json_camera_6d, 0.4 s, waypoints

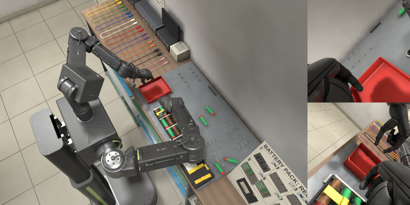R 54 31 1503, 5 49 87, -49 -74 45, 15, tips 14 20 91, 14 59 91, 6 36 62, -8 33 56, -18 33 50. L -29 -115 1564, 16 48 86, -91 41 -6, 12, tips 13 -22 105, 13 -57 106, 6 -37 62, -8 -34 55, -18 -33 50. Base. Camera 1370, -7 -52 -85
{"right": {"position": [0.054, 0.031, 1.503], "rotation": [-0.869, 0.451, -0.203, -0.492, -0.743, 0.454], "gripper": 0.015, "thumb": [0.014, 0.020, 0.091], "index": [0.014, 0.059, 0.091], "middle": [0.006, 0.036, 0.062], "ring": [-0.008, 0.033, 0.056], "little": [-0.018, 0.033, 0.050]}, "left": {"position": [-0.029, -0.115, 1.564], "rotation": [0.384, 0.774, -0.503, -0.909, 0.413, -0.058], "gripper": 0.012, "thumb": [0.013, -0.022, 0.105], "index": [0.013, -0.057, 0.106], "middle": [0.006, -0.037, 0.062], "ring": [-0.008, -0.034, 0.055], "little": [-0.018, -0.033, 0.050]}, "base": [0.000, 0.000, 0.000]}

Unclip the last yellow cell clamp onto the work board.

{"right": {"position": [0.055, 0.048, 1.542], "rotation": [-0.872, 0.447, -0.198, -0.486, -0.750, 0.449], "gripper": 0.016, "thumb": [0.014, 0.019, 0.090], "index": [0.014, 0.059, 0.091], "middle": [0.006, 0.036, 0.061], "ring": [-0.008, 0.033, 0.055], "little": [-0.018, 0.033, 0.050]}, "left": {"position": [-0.029, -0.115, 1.563], "rotation": [0.384, 0.775, -0.503, -0.909, 0.413, -0.058], "gripper": 0.012, "thumb": [0.012, -0.022, 0.105], "index": [0.013, -0.057, 0.106], "middle": [0.006, -0.037, 0.062], "ring": [-0.008, -0.034, 0.055], "little": [-0.018, -0.033, 0.050]}, "base": [0.000, 0.000, 0.000]}
